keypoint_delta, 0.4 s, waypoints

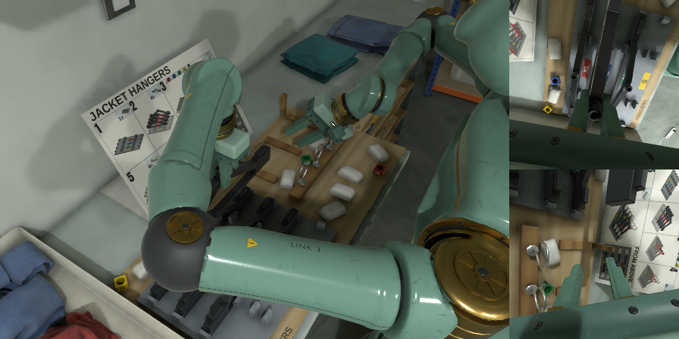R 95 636 779, -71 68 19, -68 -73 4, 34. L -68 571 573, 0 100 2, 84 1 -55, 15. Base. Camera 807, 0 69 72, 100 1 0

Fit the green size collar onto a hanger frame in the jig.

R497459583596540450577584440 L581500427493500514517501498 B500500500
